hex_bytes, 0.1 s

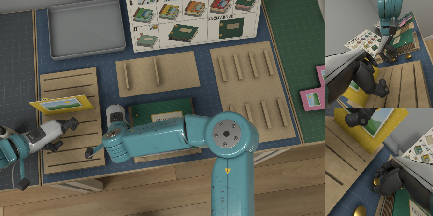R -136 967 247, 0 100 0, -16 0 99, 23, tips 15 28 124, 24 65 125, 6 66 125. L -266 897 196, 30 94 16, -67 33 -67, 27, tips 16 -18 107, 16 -77 107, 6 -43 74. Base. Camera 979, 0 95 30, 100 0 0

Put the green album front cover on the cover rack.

8008008008008008007E07FF7D6800800834800800832800800800800800800800B75800800800800800800800800800800800800
